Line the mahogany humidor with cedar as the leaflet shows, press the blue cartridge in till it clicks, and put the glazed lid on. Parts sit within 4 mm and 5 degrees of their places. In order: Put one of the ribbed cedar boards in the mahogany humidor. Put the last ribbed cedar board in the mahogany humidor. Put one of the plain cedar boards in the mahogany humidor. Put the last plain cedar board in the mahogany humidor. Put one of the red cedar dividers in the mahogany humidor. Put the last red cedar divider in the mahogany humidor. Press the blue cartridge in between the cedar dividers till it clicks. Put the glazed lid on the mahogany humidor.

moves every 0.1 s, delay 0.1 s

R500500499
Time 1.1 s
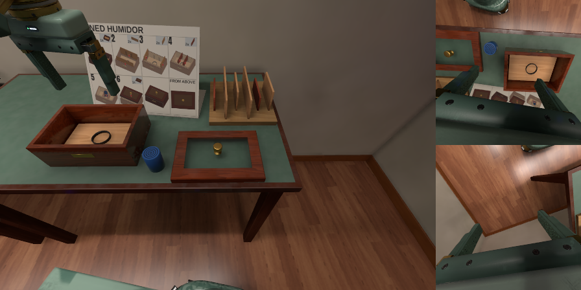C550 R638545302500600500402500518110e570513290 L437554329500600500402500518110e383523288

L500499499 B501501502
L500499499 B503504506
R499499500 B506507511
B509511517
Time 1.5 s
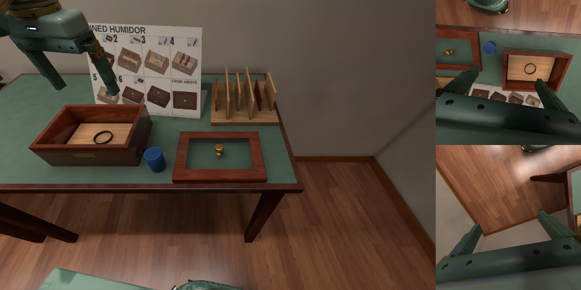C550 R637545302500600500402500518110e570514290 L437554329500600500402500518110e383523288

B512515523
B515518528
B517521533
B519524537
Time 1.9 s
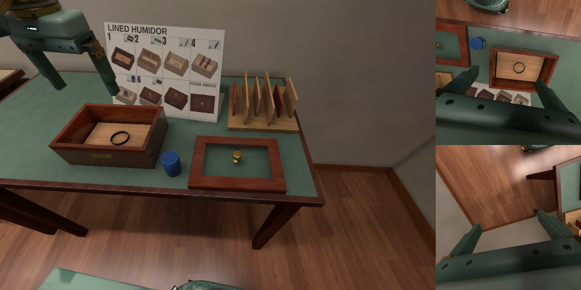C550 R637545302500600500402500518110e570513290 L437554329500600500402500518110e382523288

R499499500 B521527540
B522529543
B523530545
B524530546
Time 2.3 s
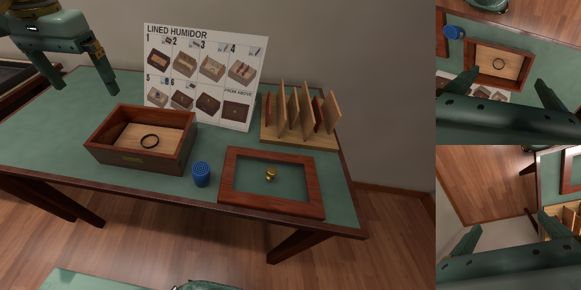C550 R638545302500600500402500518110e570513290 L437554329500600500402500518110e383523288

B524531547
B524530546
B523529544
B522528542
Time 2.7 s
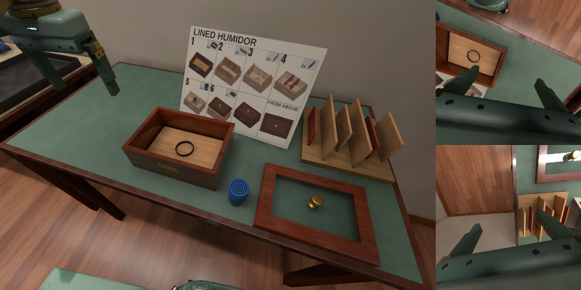C550 R638545302500600500402500518110e570513290 L437554329500600500402500518110e383523287

B521527540
B519524537
B516521532
B514518528
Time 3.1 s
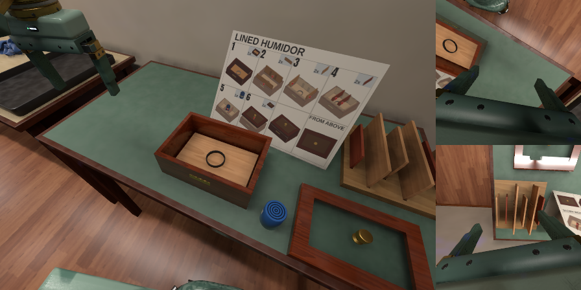C550 R638545302500600500402500518110e570513290 L437554329500600500402500518110e383523287

B512514523
B509511517
B506508511
hold
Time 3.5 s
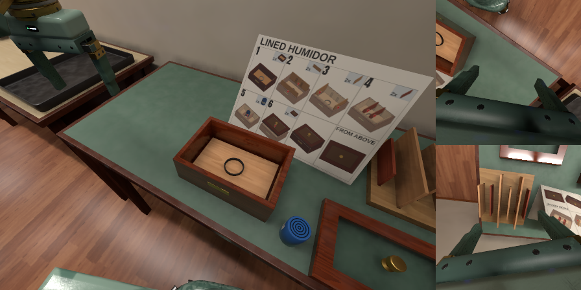C550 R638545302500600500402500518110e570513290 L437554329500600500402500518110e383523287

hold
hold
hold
hold
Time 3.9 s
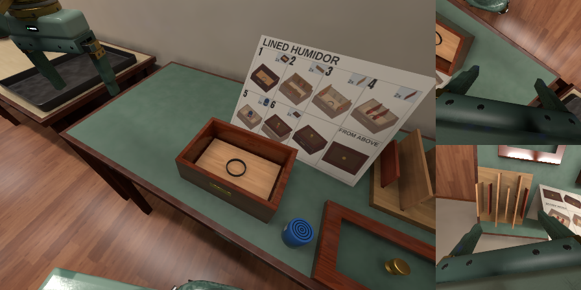C550 R638545302500600500402500518110e570514290 L437554329500600500402500518110e383523288

hold
hold
R509502490496500499500 L499499501500504500500
R518505480491499498500 L497500503500508500494
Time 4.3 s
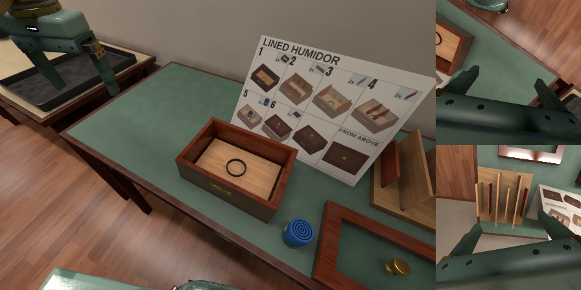C550 R639546301501600498402501518110e571514290 L437554330500600500402500520110e383523288

R527507469487499497500 L496500504500512500500
R532507461483499496500 L495500505500516500491e499499498
R533505456481499497500 L494499506500519500500e500497499
R531502454480500497500 L493499506500519500496e500497499
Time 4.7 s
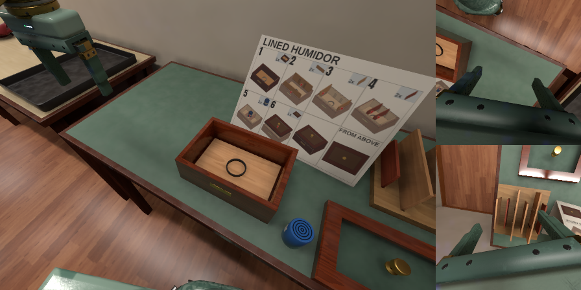C550 R651548285505597475402509515110e580517289 L435554332500600500409500542099e383523288

R528498453479500498500 L493500506500519500500
R525494452478500498500 L493500506501519500495
R522489452477501499500 L494500507501519500500e500499499
R520485454476502500500 L494500507500518500496e500500500
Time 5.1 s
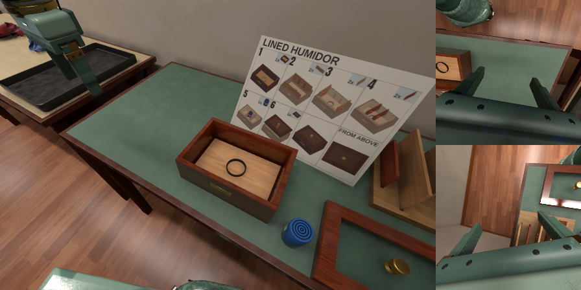C550 R662546265506584446402515512110e590522287 L432555335501600500424500566090e383524288

R517481454475503501500 L494499506500518500500e502502503
R513477456475503501500 L494499506500519501495e502502503
R510472458475504501500 L493499506500519501500e501500501
R507470462475505502500 L493500506500519500496e500498499
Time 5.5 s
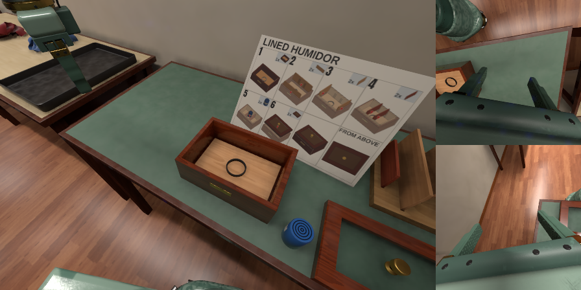C550 R668537246501559419402517511110e599526284 L429554338500600499445500584081e383524288

R503467466474507503500 L494500507501519500500e500500500
R500464470473508503500 L494500507501519500495e501500501
R496462476474509503500 L494500506500519500500e501500501
R493461482475510502500 L494499506500518500496e501499501
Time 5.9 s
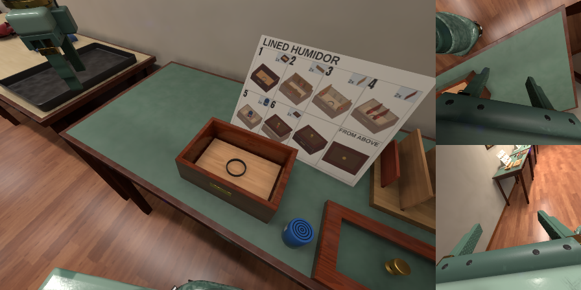C550 R668522233488525404403517516110e606530280 L427554341500600500471500596072e383524288

R490459487474512502500 L493499506500518500500
R487459493474514502500 L494499506500518500500
R485462501475515502500 L496500505500514500500
R483464507476515501497 L497499503501510500500
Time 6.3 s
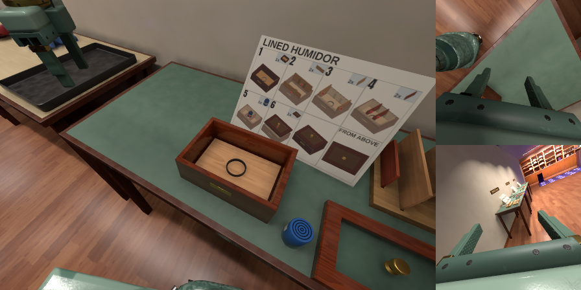C550 R663505231469489405406521528110e612536276 L424554344500600499496501600068e384525290

R481466513476516500500 L498500501501505500500
R480468517476517498491 L499500500500502500503
R480472523477518497500
R480478528478518496493 L500499499500500500495
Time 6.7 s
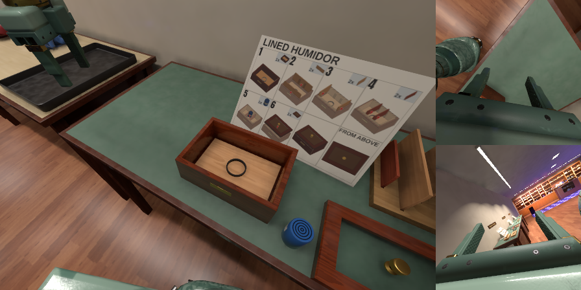C550 R655491238448460424415534540101e618542270 L424554344500600499501501600071e384525290

R479483531478518495500
R479488533479519494494
R481495537479519493500
R482500540479518491494
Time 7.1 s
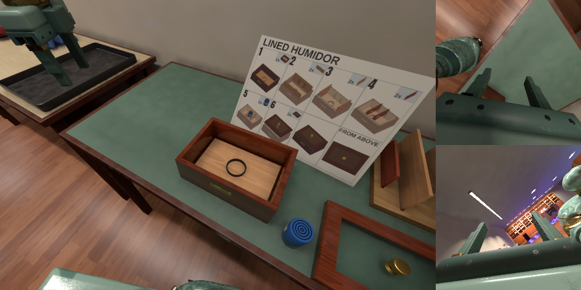C550 R647486253428446456430554547088e623549263 L424554344501600500501500600066e384525290

R483506540480517489500
R484512539481517488494
R486517538482516488500
R488522538481516486494
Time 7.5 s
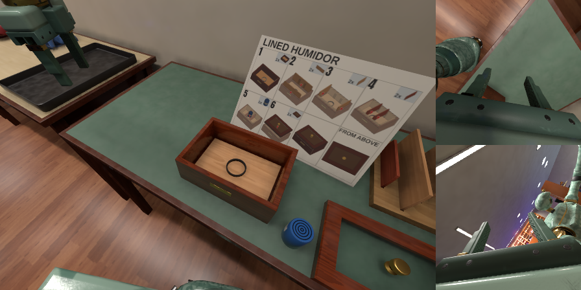C550 R640491270413451491452577543076e628553253 L424554344501600500501500600066e384525290

R489527536481515485500e514503470
R491532533482513485493e514501469
R493536530483512484500e511498474
R495539528482511483494e509496478
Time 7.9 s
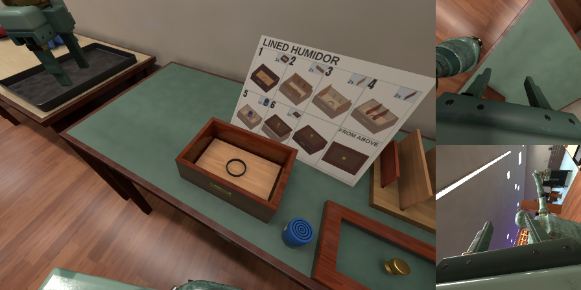C550 R637504285406472519478594526063e633553242 L424554344501600500501500600066e384525290

R496541524482510482500
R498544521483509482494
R500546517483508481500
R502547514483507481494
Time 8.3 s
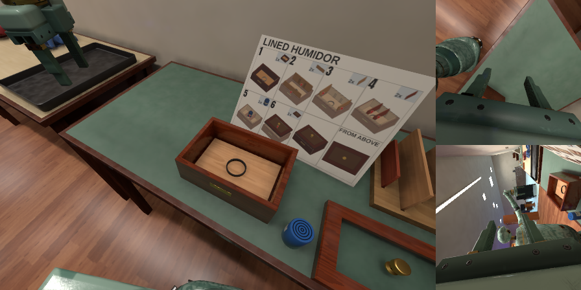C550 R636522294406504535505600502051e636551234 L424554344500600500501500600066e384525289

R504547510483506481500
R505547507483505480493
R506547504483504480500
R507547501483503479494
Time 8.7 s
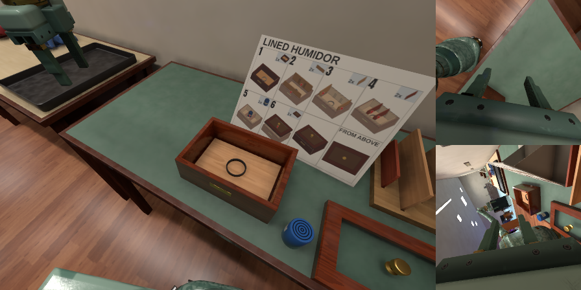C550 R638543298415538536531592476038e637548230 L424554344500600500501500600066e384525289

R510545499484502478500
R511543498484501477494
R512539497484501477500
R513536497485500475500
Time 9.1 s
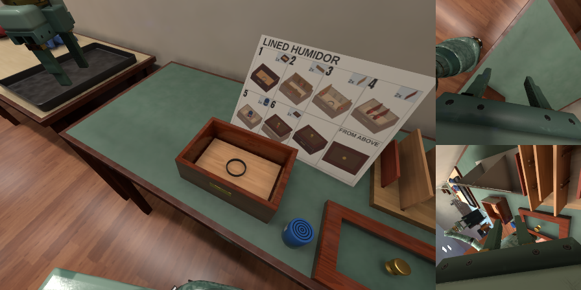C550 R643562297434571524557569455026e638546229 L424554344500600500501500600066e384525289

R514530498487499474500
R514525500488498473500e500492504
R514517504489498473500e499489507
R515510507491497472500e499487509
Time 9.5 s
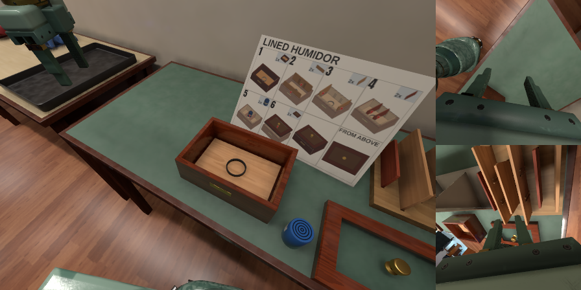C550 R649573297466594507578533447026e637543231 L424554344500600500501500600066e384525290

R514503511494497472500e499487510
R511500513497497474500e499490508
R504512509499498484500
R497526504500499494500
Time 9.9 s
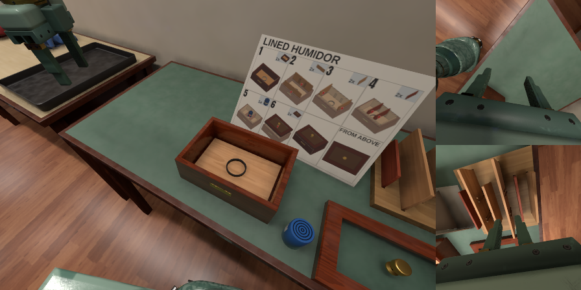C550 R653576302499600500586500449026e637540234 L424554344501600500501500600066e384525289

R495530501
R496524500
R497513500
hold
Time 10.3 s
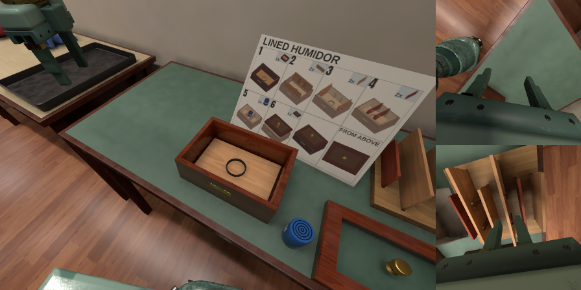C550 R651586302500600500586500449026e637543232 L424554344500600500501500600066e384525289

hold
R500500499
hold
R499501499
R498509500
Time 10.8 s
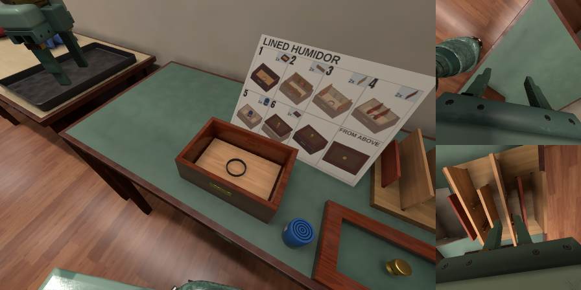C550 R651586302500600500586500449026e637544232 L424554344500600500501500600066e384525289

R498518500
R498523500
R499522499
R500513499
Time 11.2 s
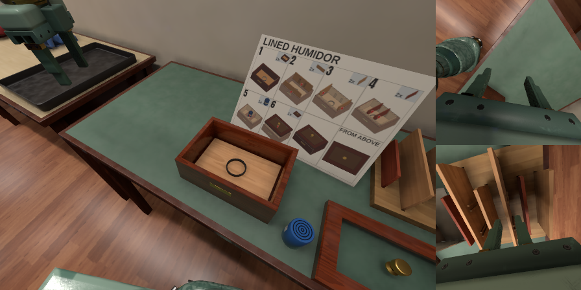C550 R651594302500600500586500449026e637546231 L424554344500600500501500600066e384525289

hold
hold
R500499499500500500474
hold
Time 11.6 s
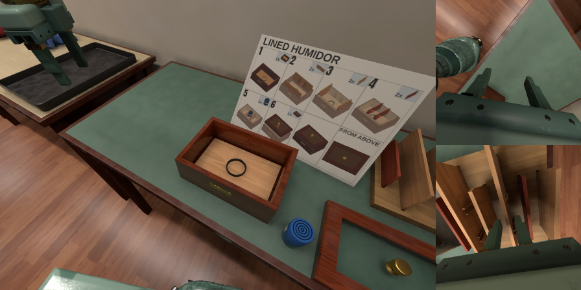C550 R651596302500600500586500449026e637547231 L424554344500600500501500600066e384525289

hold
hold
R499498500
R499489500
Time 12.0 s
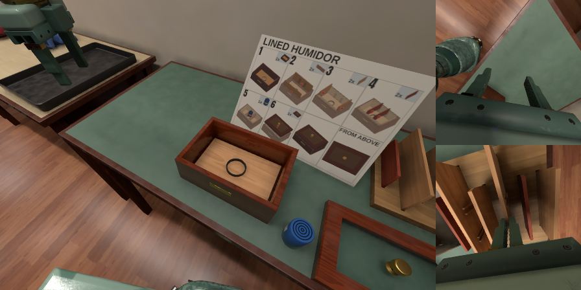C550 R651596302500600500586500449006e637547231 L424554344500600500501500600066e384525289

R500476500
R500461500
R498450500
R492446500500503500500
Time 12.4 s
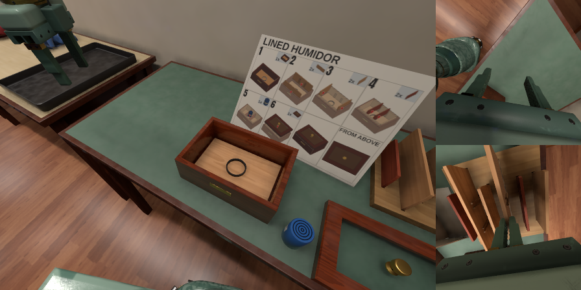C550 R650581302500600500586500449006e637542233 L424554344500600500501500600066e384525289

R483449500500507500500e498477505
R469461500500512500500e499478502
R457475500500517501500e499484502
R452490499500519501500e500493500
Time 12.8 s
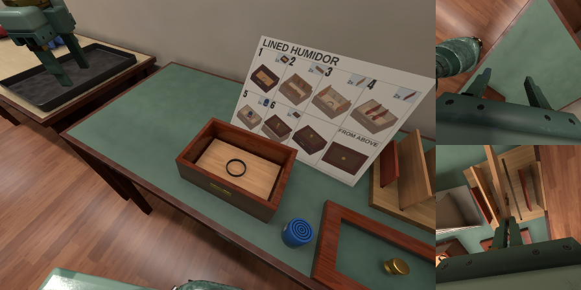C550 R639565303500600501576500435006e637534234 L424555344500600499501501600066e384525290

R450496500500519501500
R450499499500519501500
R450499500500520501500
R451499500500520501500
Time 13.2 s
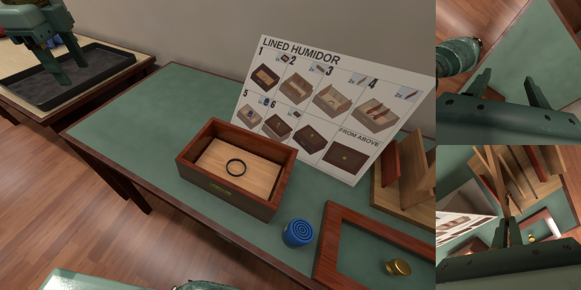C550 R618564303500600501555501416006e636534237 L424554344500600500501500600066e384525289

R450500500500519501500e495501516
R450501499501519501500
R451500499501519501500
R451500500500520501500e490502525
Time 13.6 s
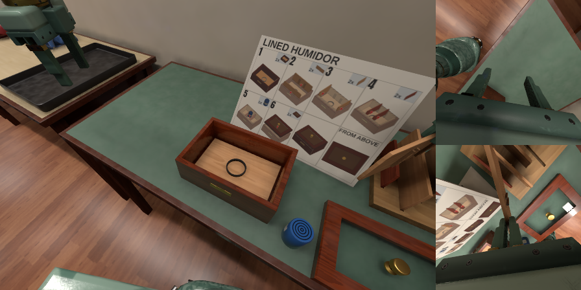C550 R597565303500600502529502404006e633536245 L424554344500600500501500600066e384525290

R451500501500519501500e487500528
R449501502501519501500e484498530
R448500504501520501500e480500534
R448499506500519501500e475497537
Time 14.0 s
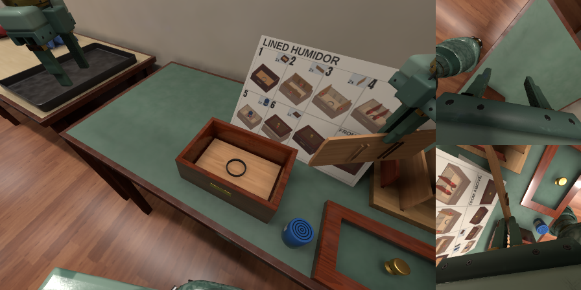C550 R576565305501600503500503400006e627535259 L424554344500600500501500600066e384525290

R447499510500519501500e471497538
R447499514501519501500e466495538
R447500517501518501500e462497537
R448500522501515501500e458495535
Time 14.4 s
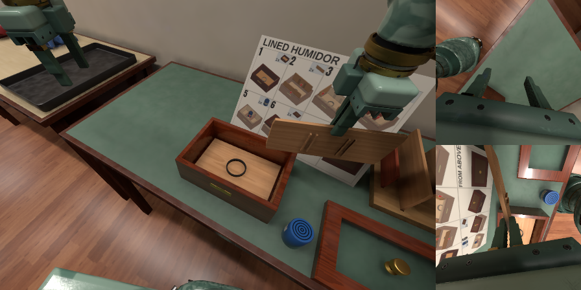C550 R554564311502600503472503404006e613533275 L424554344500600500501500600066e384525290

R451500528501513500500e456493531
R453500534501512500500e453493528
R456501537501510501500
R461505536501508501500
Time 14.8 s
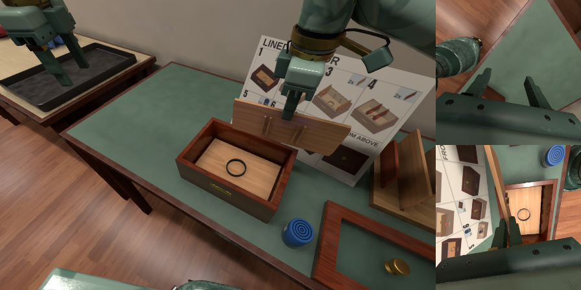C550 R534565325502600502456503410006e593530287 L424555344500600500501500600066e384525290

R468510531501507500500
R479516520502505500500
R489519509
R497514503501501501500
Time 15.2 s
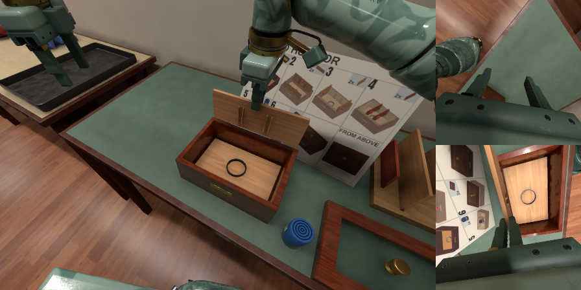C550 R525570333503600503449504414006e582531292 L424555344500600500501500600066e384525289

hold
hold
hold
hold
R500502499
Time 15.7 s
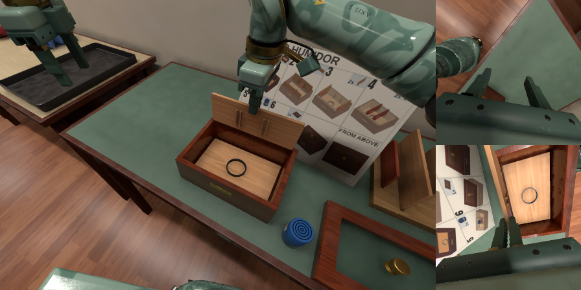C550 R525572334502600504449504414006e582534292 L424554344500600500501500600066e384525290

R500505499500499500500
R500509499
R500513500
R500518500
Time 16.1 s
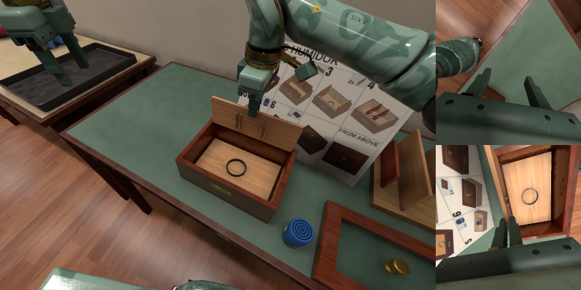C550 R525576334502600504450504414006e582537292 L424555344500600500501500600066e384525290

R501522500
R501525500
R501526501
R501522501
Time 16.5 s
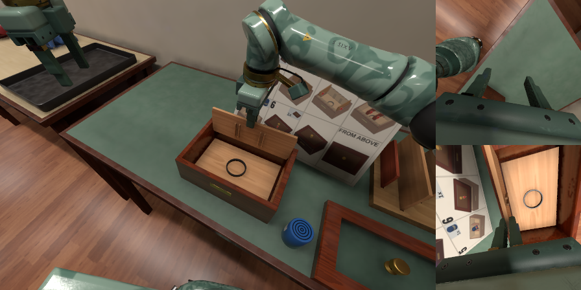C550 R525587334502600503450504414006e583544292 L424555344500600500501500600066e384525290

R501517501500500501500
R501513500499500501500
R500512500
R500511501499500501500
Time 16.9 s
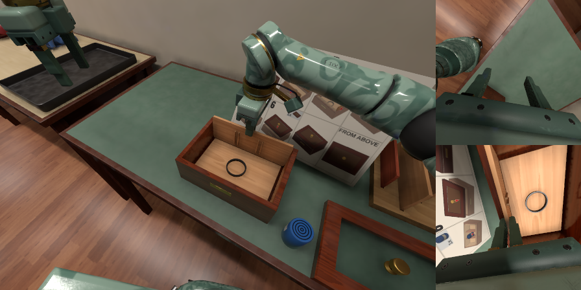C550 R525594335501600502449502414006e583548291 L424554344500600500501500600066e384525289

R500510500498500501500
R500506500
hold
hold
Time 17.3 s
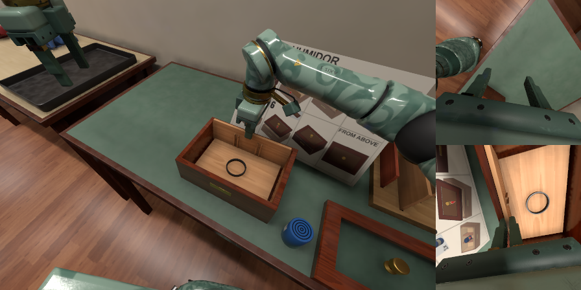C550 R525596335500600501449501414006e582549292 L424554344500600500501500600066e384525290

hold
R500503500500500500520
hold
hold
hold
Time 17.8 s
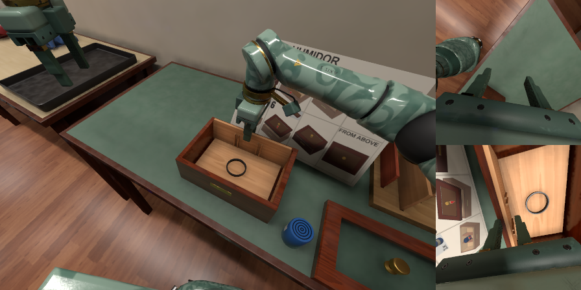C550 R525596335500600501449501414026e583549291 L424554344501600500501500600066e384525290

R501497500
R501487500
R508474497500497500500
R520466491499492500500
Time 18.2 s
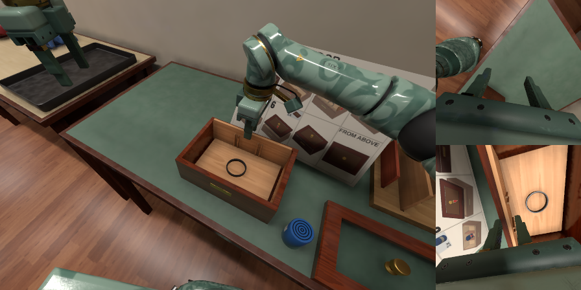C550 R527590334501600501451501413026e584546291 L424555344501600499501501600066e384525289

R532470486499487500503
R541485483500483500500
R546495481500481500495
R547499480499481500500
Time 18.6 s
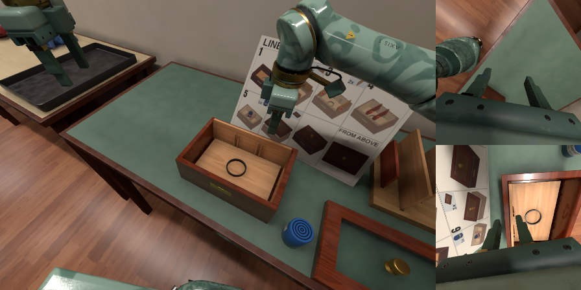C550 R542583328500600501472501404024e599540285 L424555344501600500501500600066e384525289

R548499479499480500500e541499473
R548500479499480500500
R548500479499480500500
R549500479500481499500
